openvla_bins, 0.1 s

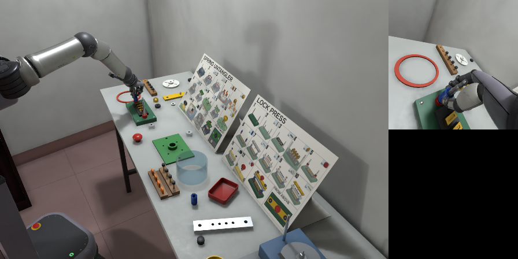R -295 -176 1706, -16 72 67, 59 -48 65, 14, tips 12 23 104, 21 50 106, 5 50 105, -9 37 47. Base. Camera 887, -2 -82 -57

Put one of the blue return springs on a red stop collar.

128 128 128 128 128 128 38 127 122 129 129 132 129 128 130 129 128 128 128 128 128 128
